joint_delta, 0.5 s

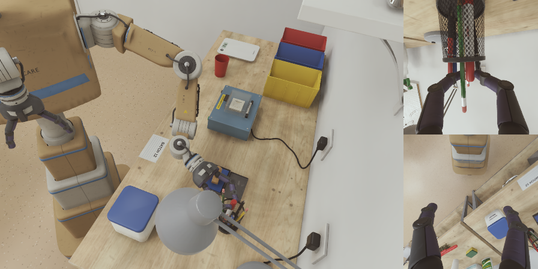R joints 128 -12 -94 90 -77 37 105, 283 23 1176, 0 0 -100, 0 100 0, 126, tips 0 -74 146, 0 74 147. L joints 76 51 -124 83 28 -56 13, 605 483 1026, 89 38 -24, -39 92 1, 16, tips 0 14 146, 0 -18 146. Torso joints 605. Camera 885 213 1779, -57 30 -77, 40 91 6

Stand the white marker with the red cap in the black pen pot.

R500501501502500499501500 L500500499502499500500511t500507500i500497500
